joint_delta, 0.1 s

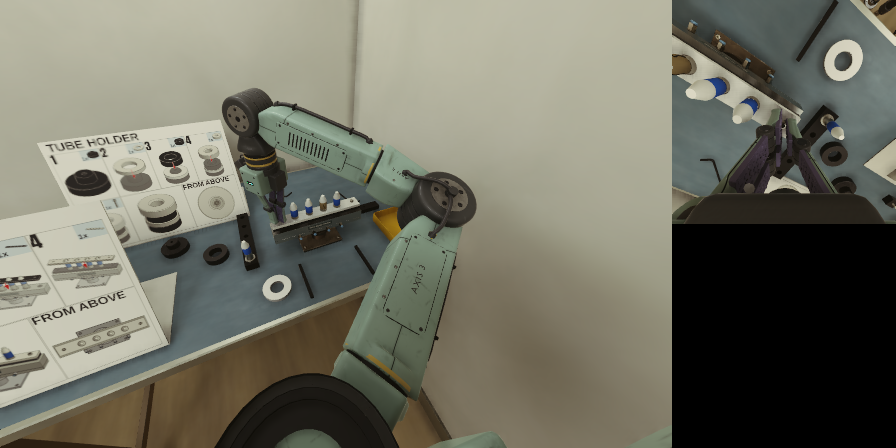R joints 52 101 -71 103 106 -106 -166, 692 5 120, 0 0 -100, -66 75 0, 4. Torso joints 619. Base. Head -16 43. Camera 236 -23 494, 70 -20 -68, -28 -96 0

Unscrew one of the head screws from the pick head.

R505514489500511514609515 B500500500
